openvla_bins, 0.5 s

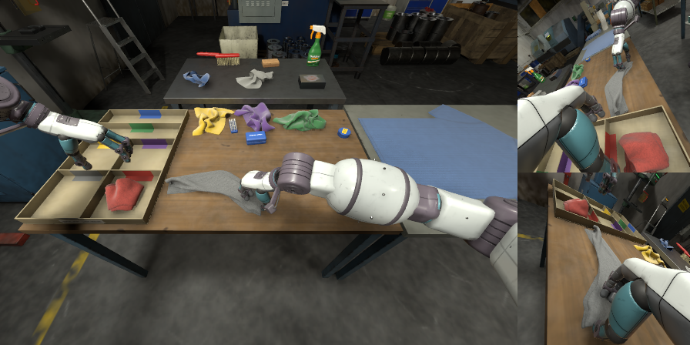R -12 99 680, -1 64 77, -76 -50 41, 47, tips 21 24 153, 30 91 154, 6 92 154. L -478 -38 613, 0 64 76, -94 26 -22, 92, tips 21 -2 153, 30 -114 155, 6 -114 154. Base. Head 0 50. Camera 1410, 0 -64 -77

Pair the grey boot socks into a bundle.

128 128 128 128 128 128 33 129 147 124 128 115 126 128 121 126 128 128 128 128 128 128 197 128 128 128 128 128 128 128 128 128 128 128 128 128 128
